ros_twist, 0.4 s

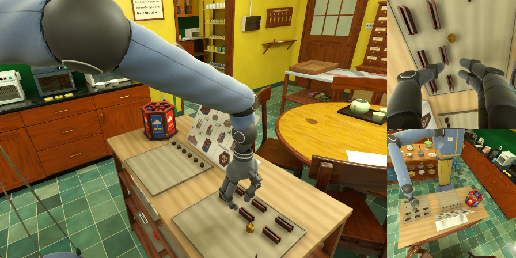R 773 -697 93, -1 0 -100, -97 26 1, 33, tips 0 -28 177, 15 27 178, -15 27 178. Base. Camera 307 -1088 679, 52 72 -45, 80 -60 -5

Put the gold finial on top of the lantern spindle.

twist: {linear: {x: -0.021, y: -0.136, z: -0.033}, angular: {x: 0.00, y: 0.00, z: -0.06}}
gripper: {position: 0.033}
thumb: {thumb_x: 0.000, thumb_y: 0.000, thumb_z: 0.000}
index: {index_x: 0.000, index_y: 0.000, index_z: 0.000}
middle: {middle_x: 0.000, middle_y: 0.000, middle_z: 0.000}
cmd_vel: {linear: {x: 0.000, y: 0.000}, angular: {z: 0.000}}
